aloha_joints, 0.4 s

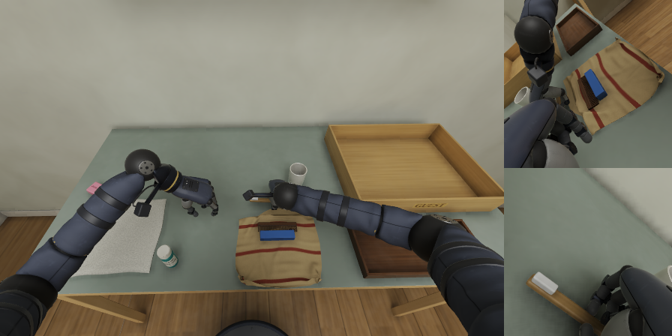R joints 49 27 -81 92 17 -67 76, 550 -77 9, 0 0 -100, 100 -1 0, 3, tips 18 34 106, 18 59 107, 6 44 68, -10 40 60, -21 39 54. L joints 26 36 -31 106 -105 84 131, 443 138 117, 0 -2 -100, -2 100 -2, 22, tips 15 -21 125, 15 -73 126, 7 -44 74, -10 -40 66, -21 -39 60. Torso joints 805. Base. Head 0 49. Camera 128 0 674, 66 0 -75, 0 -100 0
[0.457, 0.628, -0.535, 1.855, -1.832, 1.461, 2.278, 0.23, 0.015, -0.021, 0.125, 0.015, -0.073, 0.126, 0.007, -0.044, 0.074, -0.010, -0.040, 0.066, -0.021, -0.039, 0.060, 0.852, 0.477, -1.420, 1.597, 0.294, -1.170, 1.321, 0.03, 0.018, 0.034, 0.106, 0.018, 0.059, 0.107, 0.006, 0.044, 0.068, -0.010, 0.040, 0.060, -0.021, 0.039, 0.054, 0.805, 0.000, 0.000, 0.000, -0.001, 0.850]

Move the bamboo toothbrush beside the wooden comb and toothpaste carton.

[0.457, 0.628, -0.535, 1.855, -1.832, 1.461, 2.278, 0.23, 0.015, -0.022, 0.125, 0.015, -0.073, 0.126, 0.007, -0.044, 0.073, -0.010, -0.040, 0.066, -0.021, -0.039, 0.060, 0.859, 0.513, -1.412, 1.700, 0.344, -1.246, 1.315, 0.01, 0.018, 0.036, 0.104, 0.019, 0.056, 0.106, 0.006, 0.045, 0.064, -0.010, 0.040, 0.059, -0.021, 0.041, 0.052, 0.805, 0.000, 0.000, 0.001, 0.000, 0.850]
